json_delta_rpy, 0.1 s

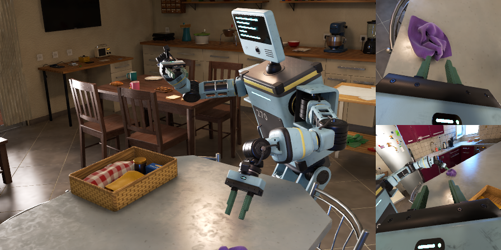R 524 -63 1327, 0 98 -18, 100 0 0, 51. L 607 643 1038, 52 33 -79, 55 -83 2, 36. Base. Camera 1101 1602 1685, -32 -89 -32, -94 35 -3

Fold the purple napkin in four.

{"base": {"forward": 0.0, "left": 0.4, "turn_left": -1.3}}
